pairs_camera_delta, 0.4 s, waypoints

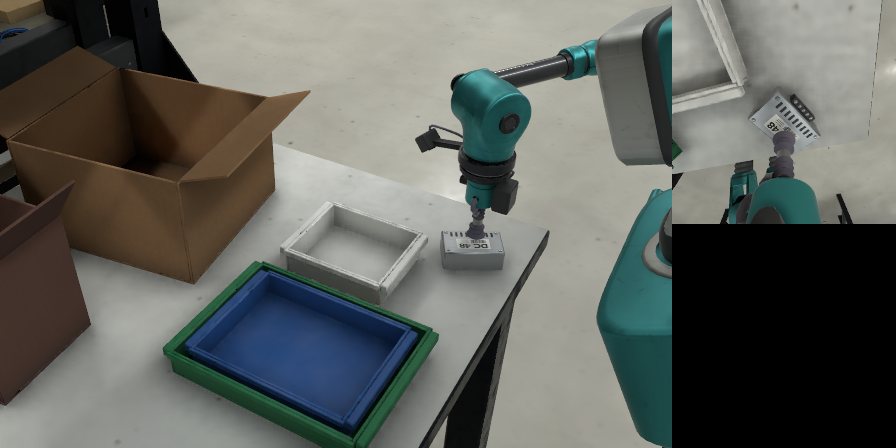R 185 13 974, 0 80 60, 51 -52 69, 40. Camera 642, 0 -80 -60

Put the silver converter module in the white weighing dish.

position x=+0 y=+13 z=+9 rotation rx=-0.1 ry=+0.0 rz=+0.0 grip=-40
